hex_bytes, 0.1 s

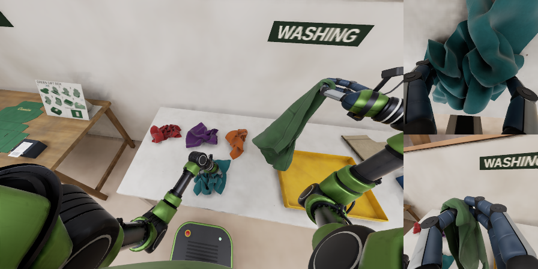R 400 249 393, -15 17 97, 99 0 15, 0, tips 0 -15 143, 12 -3 144, -12 -4 145. L 52 847 339, 1 100 9, 99 0 -14, 122, tips 0 70 146, 12 -69 147, -12 -69 147. Base. Head 8 52. Camera 889, 0 79 61, 100 0 0

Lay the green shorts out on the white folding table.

800800800800800800FFF8008008008008008008008008007FD80081F800800800084800800800800800800800800800800800800800800
